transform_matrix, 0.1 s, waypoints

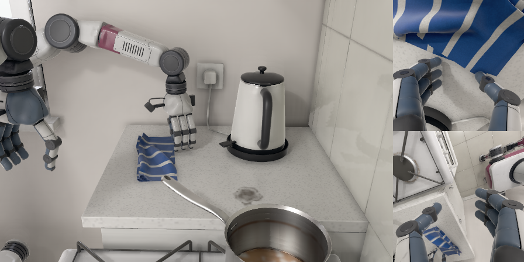R 508 -174 1062, 0 0 -100, -96 27 0, 60, tips 0 -40 145, 23 38 147, 0 38 147, -23 38 147. L 768 189 931, 4 -8 -100, -40 91 -9, 59, tips 0 39 145, 23 -38 147, 0 -38 146, -23 -38 146. Camera 843 -807 1416, -2 91 -41, 100 2 0
right matrix: -0.270 -0.963 0.000 0.508 -0.963 0.270 0.000 -0.174 0.000 0.000 -1.000 1.062; gripper: 0.060; thumb: 0.000 -0.040 0.145; index: 0.023 0.038 0.147; middle: 0.000 0.038 0.147; ring: -0.023 0.038 0.147
left matrix: -0.914 -0.405 0.037 0.768 -0.406 0.910 -0.079 0.189 -0.001 -0.088 -0.996 0.931; gripper: 0.059; thumb: 0.000 0.039 0.145; index: 0.023 -0.038 0.147; middle: 0.000 -0.038 0.146; ring: -0.023 -0.038 0.146

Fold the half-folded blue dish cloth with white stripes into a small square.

right matrix: -0.263 -0.965 0.003 0.508 -0.965 0.263 0.003 -0.174 -0.004 -0.002 -1.000 1.063; gripper: 0.059; thumb: 0.000 -0.039 0.145; index: 0.023 0.037 0.146; ring: -0.023 0.038 0.146
left matrix: -0.914 -0.405 0.037 0.766 -0.406 0.910 -0.082 0.194 0.000 -0.090 -0.996 0.929; gripper: 0.060; middle: 0.000 -0.037 0.147; ring: -0.023 -0.038 0.147
